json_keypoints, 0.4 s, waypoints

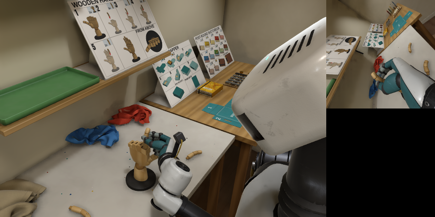R 437 -389 216, 98 -21 0, -20 -93 -30, 10, tips 14 35 123, 23 59 125, 6 60 125, -10 43 56, -22 42 51. Base. Camera 61 258 761, 38 -78 -50, -90 -44 0
{"arm": {"points": [320.1, -363.7, 216.7, 440.4, -374.9, 220.7, 434.3, -403.0, 211.8], "thumb": [14.0, 34.7, 123.5], "index": [23.2, 59.5, 125.1], "middle": [6.0, 60.2, 124.7], "ring": [-10.0, 42.6, 56.0], "little": [-21.6, 41.6, 51.1]}, "base": [0.0, 0.0, 0.000]}

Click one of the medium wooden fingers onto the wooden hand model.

{"arm": {"points": [319.5, -363.3, 215.3, 440.3, -372.5, 220.3, 433.3, -404.8, 210.1], "thumb": [14.4, 31.4, 123.6], "index": [23.3, 63.0, 125.3], "middle": [6.1, 63.5, 125.0], "ring": [-10.1, 42.9, 55.9], "little": [-21.2, 41.6, 51.1]}, "base": [0.0, 0.2, 0.000]}
